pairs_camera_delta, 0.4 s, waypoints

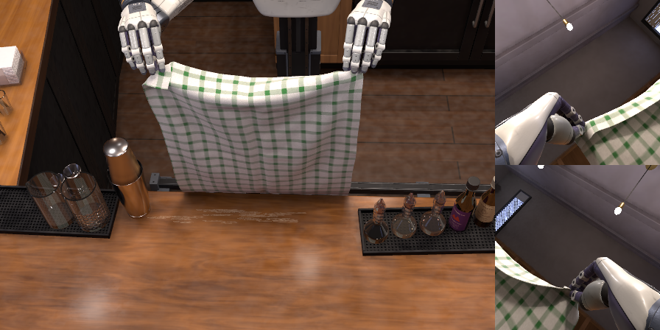R -178 -194 1227, 21 97 8, 10 6 -99, 0, tips 16 40 125, 23 51 126, 4 54 126, -13 47 122, -28 49 109. L 196 -192 1191, -21 97 12, 29 -6 95, 0, tips 15 -42 124, 20 -49 125, 4 -51 126, -13 -46 121, -27 -49 109. Base. Camera 2453, -7 -61 -79

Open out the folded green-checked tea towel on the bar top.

R: position x=+0 y=+160 z=+7 rotation rx=+5.4 ry=+5.7 rz=+8.3 thumb thumb_x=+1 thumb_y=+24 thumb_z=-10 index index_x=-3 index_y=-13 index_z=-5 middle middle_x=+1 middle_y=-8 middle_z=-4 ring ring_x=+0 ring_y=+0 ring_z=-1 little little_x=+0 little_y=+1 little_z=+0 | L: position x=-1 y=+161 z=+7 rotation rx=+4.3 ry=-3.7 rz=-6.6 grip=+1 thumb thumb_x=+3 thumb_y=-23 thumb_z=-10 index index_x=-1 index_y=+13 index_z=-6 middle middle_x=+1 middle_y=+8 middle_z=-4 little little_x=+0 little_y=-1 little_z=+0 | base forward=+0 left=+0 turn_left=+0.0
